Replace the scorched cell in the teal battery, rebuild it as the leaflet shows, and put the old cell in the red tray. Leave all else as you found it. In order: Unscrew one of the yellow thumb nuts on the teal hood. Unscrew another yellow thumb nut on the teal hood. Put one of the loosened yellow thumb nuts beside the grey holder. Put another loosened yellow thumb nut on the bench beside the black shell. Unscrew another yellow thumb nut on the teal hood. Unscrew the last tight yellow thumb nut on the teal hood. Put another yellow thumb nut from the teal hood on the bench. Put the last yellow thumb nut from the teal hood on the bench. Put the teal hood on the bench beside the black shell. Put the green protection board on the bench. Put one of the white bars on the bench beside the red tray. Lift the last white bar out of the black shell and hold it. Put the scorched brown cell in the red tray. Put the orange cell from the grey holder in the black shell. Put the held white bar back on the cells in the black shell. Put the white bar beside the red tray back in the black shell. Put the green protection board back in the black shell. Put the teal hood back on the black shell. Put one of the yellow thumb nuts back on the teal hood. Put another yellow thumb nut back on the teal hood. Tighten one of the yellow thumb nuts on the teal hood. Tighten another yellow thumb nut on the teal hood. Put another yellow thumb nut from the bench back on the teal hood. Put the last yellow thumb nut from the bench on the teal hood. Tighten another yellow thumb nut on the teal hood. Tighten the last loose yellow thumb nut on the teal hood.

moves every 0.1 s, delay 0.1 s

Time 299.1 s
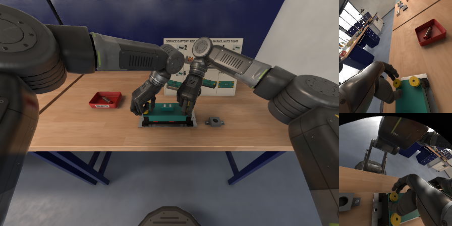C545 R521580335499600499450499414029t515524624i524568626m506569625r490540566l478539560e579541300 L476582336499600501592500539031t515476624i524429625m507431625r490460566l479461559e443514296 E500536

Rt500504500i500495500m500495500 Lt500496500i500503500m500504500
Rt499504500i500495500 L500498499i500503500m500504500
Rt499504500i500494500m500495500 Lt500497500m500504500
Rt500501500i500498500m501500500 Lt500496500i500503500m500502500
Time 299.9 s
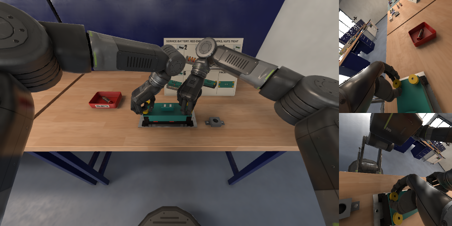C545 R521580335499600499432499427018t515530624i524563626m506564625r490540564l479539558e583541299 L476582336500600501599500517023t515473624i524436626m507435625r490460566l479461559e442513295 E500536

R500498499501557500500t502520493i498488496m499490496r500500497l501501497 L499499499501556500500t502482495i499506497m499509496r500500497l500500497
R499498499500557500500m500489496e542488472 L499499499501556500500t502478493i499510497m499511495l501500497e466490487
R499498499500554501500r500500497l500500498 L499499499500553500500t501479493i499509497r500500497
R499498500501550501500r500500497l500500498e524473475 L499499499500550500500r500500497l501499498
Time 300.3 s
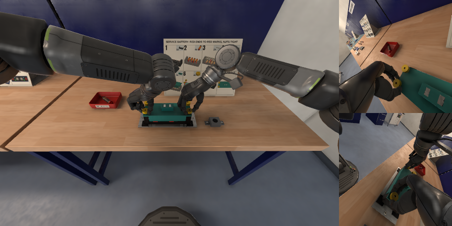C545 R521580336500600499400500499017t514531624i524562625m506564625r491540561l479540555e602538289 L476582336501600501580500440018t516469624i524437625m506437625r490460563l479461557e429507291 E500536

R500498500501546501500 L498499499500545500500t500480493r500500497l501499498
R500498500501543500500t503520494r499501497l500501498e503466484 L498499499500542500500r500500497l500500498e461507487
R500498500500541500500 L499499500500540500500r500500497l500500498
R500498500500540500500 L499499500500539500500
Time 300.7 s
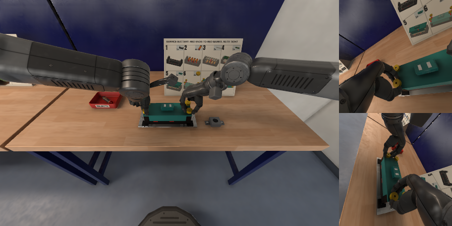C545 R522580337499600501421499561017t515531624i524562625m506564625r490541558l479540552e608526281 L477582336501600500526500403018t516469624i523437625m506437625r490460560l479460554e413509286 E500536

R500499500500540500500 L499499499500540499500t499480493r500499498l500499498e466516487
R500499499500542500500t503520493r500502499l500501499e481484506 L499499499500542499500
R500499499500545500500 L499499499500544499500
R500499499500545500500 L499499500500543500500m500511496r499499499l500499499
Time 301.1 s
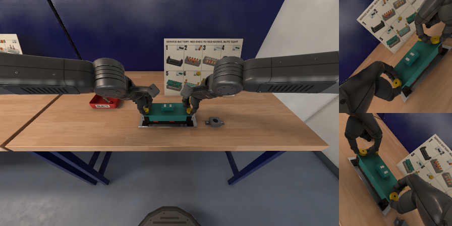C545 R523580337500600501469499595017t516530624i524562625m506564625r490542557l478541551e603516280 L477582336500600500465500406018t516469624i523436625m506436625r491459558l479459552e399515280 E500536

R500499499501542500500 L499499500500540500500
R500499499500540500500e462486512 L500499500499539499500
R500499499500541500500 L500498500499540499500r500499499l500500499
R500498499500541499500 L500498500499541499500
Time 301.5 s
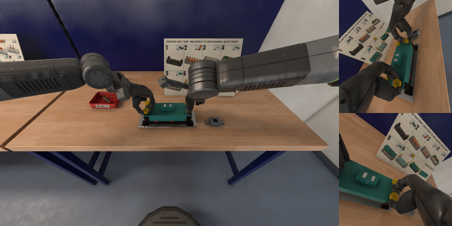C545 R524580337500600501529499596017t516530624i524562625m506564625r490543556l478542551e590510285 L477582335500600500419500442018t516469624i524436625m506436625r490459557l478458552e391525279 E500536

R501498499500543500500e459495511 L500498499499544500500
R501499499500548500500 L501498499499548500500t499481494r500499499
R501499499500553500500 L501499498499553500500
R501499498500555500500e460509512 L501499498499556500500e538514530
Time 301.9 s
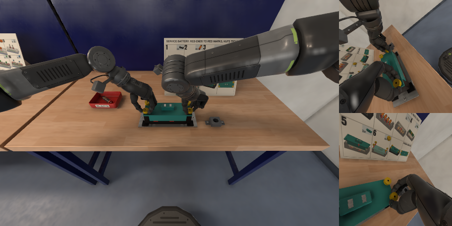C545 R524580336501600501583499556017t516530624i524562625m506563625r490543556l478542551e573507290 L476582335499600500400499504018t515469624i524436625m506436625r490458556l478458551e395535286 E500536

R502499498500556500500 L501499499499556500500
R501499498500557500500 L502499499499557500500e552505528
R501499499500551500500 L502499498499552500500
R501499498500531500500 L502499498499532501500
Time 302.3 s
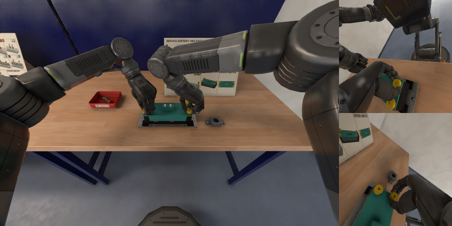C545 R524580334501600500597499477017t516530624i523562625m506563625r490543556l478542551e559512294 L476582335500600500435500576018t514469624i523437625m506436625r490457556l478458551e412540297 E500536

hold
hold
Rt501520493i499490497m499491496 Li499507498
Rt500510497i499495498m500496498 Lt500491497i500503499m500505498
Rt499500500i499500500m501500500 Lt500501500i500499500m500500501
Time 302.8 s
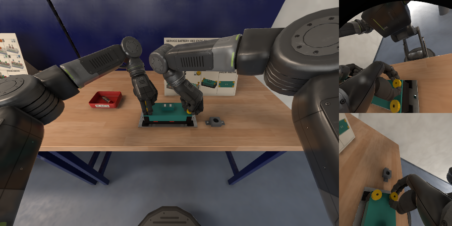C545 R523580334502600500592498460017t516530624i524562625m506563625r490543556l478542551e556515296 L476582335499600499450500587018t514469624i524437625m506436625r490457556l478458551e420540300 E500536

R501499499t500499500i499501500m501501500 Lm500499500
R501499499500496500500t500499500i500502500m500502500 L501499498500497500500t500501500i500498500m500498500
R500499499500477500500t500499500i500502500m499502500e504492496 L501500499501477500500t500501500i500498500m500497499e480499492
R500500499500456501500t500497500i500503500m500504500 L501500499501456500500t500502500i500496500m500496500
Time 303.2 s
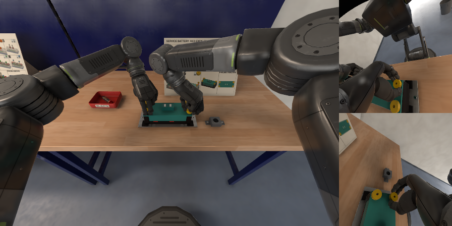C545 R523580334502600500594498466022t516528625i523564625m507565625r490543556l478542551e556515296 L476582334499600499446500584023t514473625i524436625m506435626r490457556l478458551e419540300 E500536

R500499498500445500500t499493500i500507500m500506500r500499504l500499501e524483490 L500498499500445500500t500506500i500494501m500494500r500502503l500501501e453497477
R501498498500443500500t499494500l501498505 L500498499500443499500t501505500m500496500r500502506l501502505
R502498500500444500500t499497500r500497504l500499504e535488488 L501498499500444499500r500501505l500501504e459488471
R502499500500446500500r500499505l500499503 L501499499500445499500r500500503l501501506
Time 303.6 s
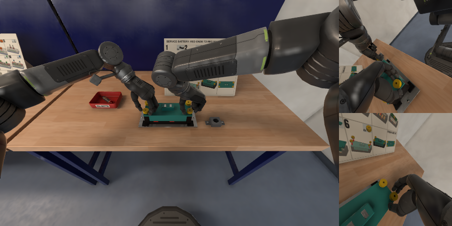C545 R524580335501600500590499543034t516522625i524571625m506571625r490542560l479540554e566509292 L477582335499600499402499521033t515477624i524430625m506429625r490459560l478460553e402539292 E500536

R501499499500450500500r500499505l501498503 L501498499501449499500r500500502e477473474
R501498499500455501500l501498503 L501498500501453499500r500500502l501501504
R501498499500458501500e539505488 L501498500501457500500r500500502l500500502
R501500499500460500500r500500501 L501499499500460500500r500500502
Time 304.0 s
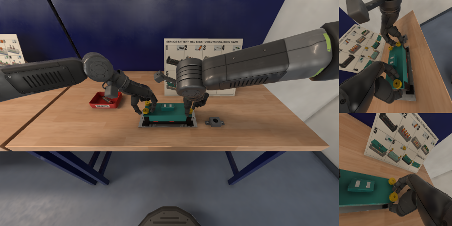C545 R524580336501600501540499592034t515522625i524571625m506571625r490540565l479538558e582508287 L477582336500600499413500451034t515478624i524429626m506429625r490459563l479461558e392529281 E500536

R501499500501461500500r500500501l500501501 L501498499500461499500r500500502l500500501
R501499500500460501500 L500499499500459500500r500500502
R502499499500458501500e534519488 L501499499500457500500e519481506
R502500499500456501500l500500501 L501498499501455500500
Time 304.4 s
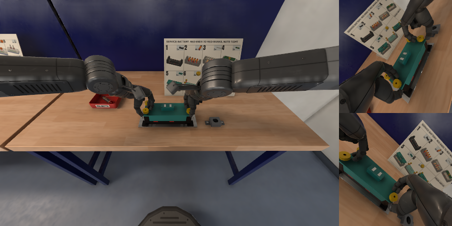C545 R523580337500600501482499598034t515522625i524571625m506571625r490540566l479539559e597513283 L477583336501600499454500411034t515478624i524429626m506429625r490459565l479461560e395518278 E500536

R501500500500457500500 L500498500500456500500
R500499501500459500500 L500499500500458500500m500499500
R500500500500460500500 L500499500500460500500
R500499499500460501500 L500499499500460501500e539486513
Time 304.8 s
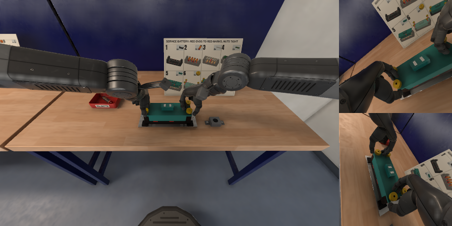C545 R522580337500600501428499570034t515522625i524571625m506571625r490540566l479539559e607522280 L477582336501600501515500401034t515478624i524429626m506429625r490459566l479461560e406511283 E500536

R500499499500460501500 L500498498500460500500
R500498499500458500500 L501498498500457500500
R500499499500453499500 L500500499499453500500e542499514
R499499499500447500500 L500501499499448500500
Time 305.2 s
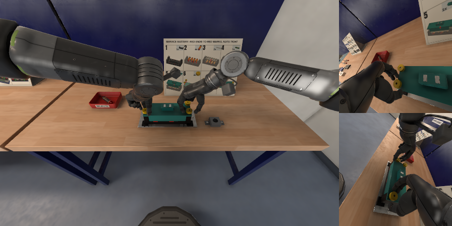C545 R522580337499600500402499517034t515522625i524571625m506571625r490540566l479539559e607534285 L476582337501600502568501427034t515478624i524429626m506429625r490459566l479461560e421507288 E500536

R499500498500444500500 L499500499499444500500e541507513
R499500498500443500500e455510527 L500499499500443500500
R499499498500443499500 L500499499500444500500
R498498498500447499500e447500521 L499499498500448500500
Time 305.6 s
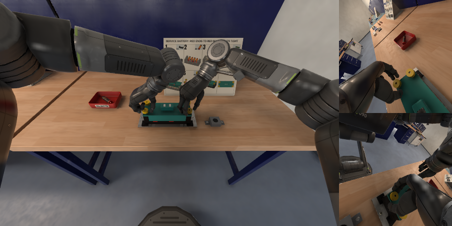C545 R522580335498600499420498441034t515522625i524571625m506571625r490540566l479539559e593541295 L476582336500600502600500499034t515478624i524429626m506429625r490459566l479461560e438509293 E500536

R498499499500466499500 L499500498500466500500
R499498499501486499500
L500499498
hold
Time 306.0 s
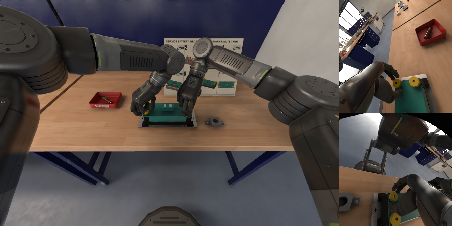C545 R522580335498600499450498413034t515522625i524571625m506571625r490540566l479539559e580541300 L476582336499600501592500539034t515478624i524429626m506429625r490459566l479461560e444514296 E500536

hold
hold
Rt500506500i500495500m500496500 Lt500495500i500506500m500505500
R499499499
